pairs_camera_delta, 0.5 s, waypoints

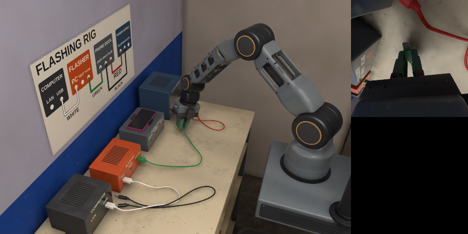R 26 31 1435, -22 85 48, 88 -3 47, 14. Base. Camera 871, 0 -82 -57

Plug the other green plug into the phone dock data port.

position x=-5 y=-1 z=-30 rotation rx=+3.4 ry=-10.1 rz=-10.9 grip=-13 | base forward=+0 left=+0 turn_left=+0.0
